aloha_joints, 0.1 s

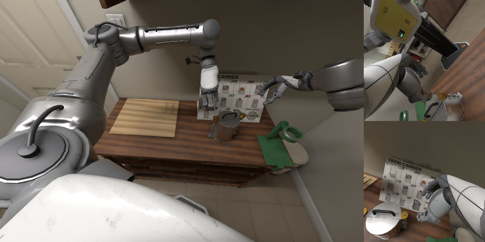R joints 117 56 -141 105 23 0 130, 685 -125 285, -9 33 -94, 96 28 0, 50, tips 13 18 134, 26 84 135, 7 84 135, -11 44 71. L joints 83 54 -67 102 135 -83 -107, 546 90 286, 9 -32 -94, 96 28 0, 50, tips 13 -18 134, 26 -84 135, 7 -84 135, -11 -44 71. Torso joints 726. Base. Head 25 51. Camera 126 32 658, 57 27 -78, 43 -90 0
[1.441, 0.938, -1.172, 1.776, 2.353, -1.445, -1.866, 0.48, 0.013, -0.018, 0.134, 0.026, -0.084, 0.135, 0.007, -0.084, 0.135, -0.011, -0.044, 0.071, 2.051, 0.976, -2.460, 1.838, 0.403, -0.007, 2.261, 0.48, 0.013, 0.018, 0.134, 0.026, 0.084, 0.135, 0.007, 0.084, 0.135, -0.011, 0.044, 0.071, 0.726, 0.000, 0.000, 0.000, 0.440, 0.890]

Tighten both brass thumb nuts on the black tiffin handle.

done
